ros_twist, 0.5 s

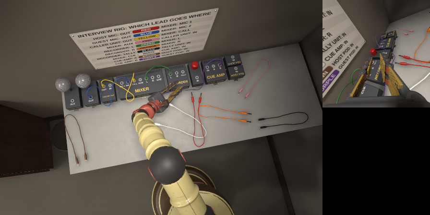R 690 182 152, 73 -57 -37, -68 -60 -42, 26. Base. Camera 327 219 1294, 21 3 -98, 11 -99 -1

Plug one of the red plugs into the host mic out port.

twist: {linear: {x: 0.000, y: -0.041, z: 0.018}, angular: {x: 0.48, y: 0.01, z: -0.52}}
gripper: {position: 0.026}
cmd_vel: {linear: {x: 0.000, y: 0.000}, angular: {z: 0.000}}
